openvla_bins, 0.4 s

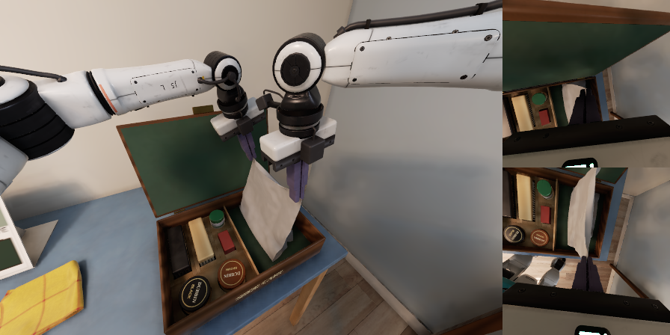R 104 61 383, 15 76 63, 87 -40 28, 2. L 0 -40 535, 22 59 78, 85 -51 15, 2. Base. Head 5 35. Camera 526, 0 -82 -57

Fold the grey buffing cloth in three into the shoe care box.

165 155 170 128 128 128 8 163 154 169 129 128 129 1 128 128 128 128 128
